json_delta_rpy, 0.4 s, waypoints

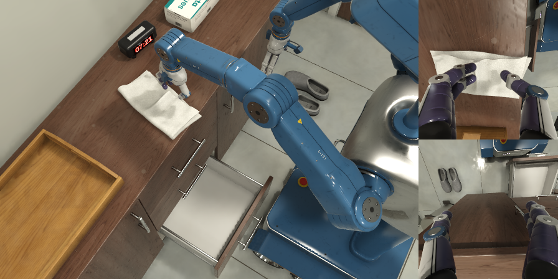R 502 -210 801, 0 -1 -100, 1 100 -1, 126, tips 0 -75 146, 12 74 147, -12 74 147. L 701 105 878, 10 -2 -99, -97 20 -10, 42, tips 0 30 145, 12 -29 147, -12 -29 146. Camera 213 629 1955, 25 -36 -90, -85 -53 -2

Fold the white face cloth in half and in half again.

{"right": {"position": {"x": 0.1, "y": 0.0, "z": -0.1}, "index": {"index_x": 0.0, "index_y": -0.1, "index_z": 0.0}, "middle": {"middle_x": 0.0, "middle_y": -0.1, "middle_z": 0.0}}, "left": {"position": {"x": 14.7, "y": 1.1, "z": -13.6}, "rotation": {"roll": -0.4, "pitch": -2.5, "yaw": 0.1}, "grip": 0.26, "thumb": {"thumb_x": 0.0, "thumb_y": -4.0, "thumb_z": 0.0}, "index": {"index_x": 0.0, "index_y": 5.0, "index_z": 0.0}, "middle": {"middle_x": 0.0, "middle_y": 5.0, "middle_z": 0.0}}}
